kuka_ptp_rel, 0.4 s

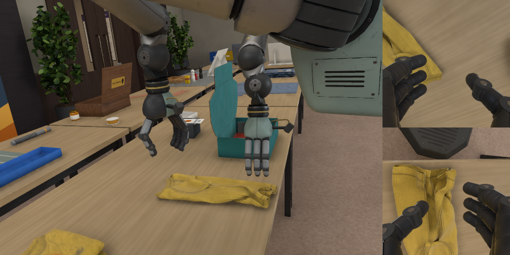R joints 95 26 -120 136 -53 -15 83, 285 -49 108, -8 22 -97, -31 92 23, 47, tips 0 -33 145, 23 31 146, 0 31 147, -23 31 147. L joints 112 31 -115 117 -70 11 63, 463 136 214, 0 0 -100, 36 93 0, 53, tips 0 36 145, 23 -34 146, 0 -34 146, -23 -35 146. Torso joints 774. Base. Camera -31 655 480, 58 -76 -30, -80 -59 -9

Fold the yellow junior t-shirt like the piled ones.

R: PTP_REL {A1 3.43, A2 -7.58, A3 2.21, A4 0.02, A5 -6.89, A6 3.43, A7 9.97}
L: PTP_REL {A1 -0.01, A2 -0.11, A3 0.02, A4 -0.08, A5 -0.02, A6 0.04, A7 0.03}
L: GRIP(53.4)
